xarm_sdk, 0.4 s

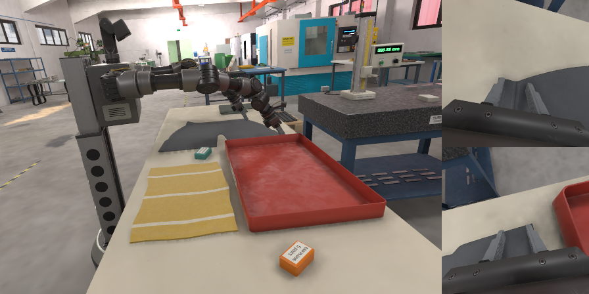R 812 -284 21, 52 -8 -85, -15 -99 0, 45. L 762 132 20, 47 -7 -88, -15 -99 0, 45. Base. Camera 232 -1432 444, 21 91 -35, 97 -24 -7
right.set_servo_cartesian([811.8, -284.3, 21.5, 180.0, -31.9, -8.9])
right.set_gripper_position(344)
left.set_servo_cartesian([762.4, 132.4, 20.2, -179.7, -28.1, -8.9])
left.set_gripper_position(347)
base.move(0.0, 0.0, 0.0)

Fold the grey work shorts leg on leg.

right.set_servo_cartesian([812.8, -284.7, 16.3, 180.0, -31.9, -8.9])
left.set_servo_cartesian([763.4, 132.4, 15.1, -179.7, -28.1, -8.9])
base.move(0.1, 0.0, 0.0)
